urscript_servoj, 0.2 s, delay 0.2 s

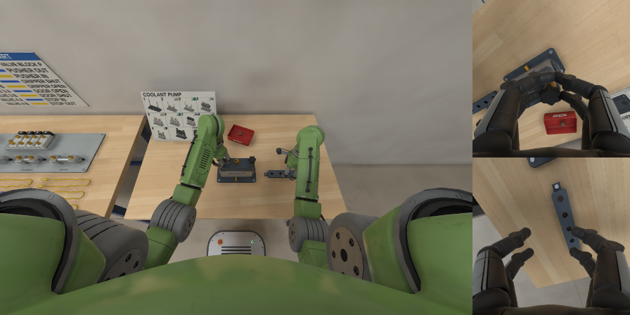R joints 9 -30 69 71 55 -140 63, 429 -254 164, 0 1 -100, 95 -31 0, 59, tips 19 -38 147, 18 37 147, -18 38 146, -18 -37 147. L joints -17 -23 77 54 128 138 23, 458 84 184, -1 0 -100, 52 85 0, 0, tips 18 8 141, 18 -1 138, -18 -23 146, -18 21 145. Torso joints 837. Base. Head 0 60. Camera 102 -1 847, 50 0 -87, 0 -100 0
servoj([0.1641, -0.5246, 1.2023, 1.2316, 0.9554, -2.4510, 1.1027]) # right
rq_move(136) # right
set_thumb([0.019, -0.038, 0.147]) # right
set_index([0.018, 0.037, 0.147]) # right
set_middle([-0.018, 0.038, 0.146]) # right
set_ring([-0.018, -0.037, 0.147]) # right
servoj([-0.2907, -0.4067, 1.3499, 0.9339, 2.2330, 2.4025, 0.3982]) # left
rq_move(255) # left
set_thumb([0.018, 0.008, 0.141]) # left
set_index([0.018, -0.001, 0.138]) # left
set_middle([-0.018, -0.023, 0.146]) # left
set_ring([-0.018, 0.021, 0.145]) # left
set_torso([0.837])
set_base([0.000, 0.000, 0.0000])
set_head([-0.0012, 1.0459])

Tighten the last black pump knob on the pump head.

servoj([0.1642, -0.5259, 1.2025, 1.2331, 0.9552, -2.4508, 1.1025]) # right
rq_move(135) # right
set_middle([-0.018, 0.038, 0.147]) # right
servoj([-0.2889, -0.4181, 1.3731, 0.9170, 2.2423, 2.3842, 0.2635]) # left
rq_move(254) # left
set_thumb([0.018, -0.008, 0.131]) # left
set_index([0.018, 0.020, 0.124]) # left
set_middle([-0.018, 0.022, 0.118]) # left
set_ring([-0.018, -0.023, 0.118]) # left
set_base([0.000, 0.000, 0.0002])
set_head([0.0001, 1.0444])
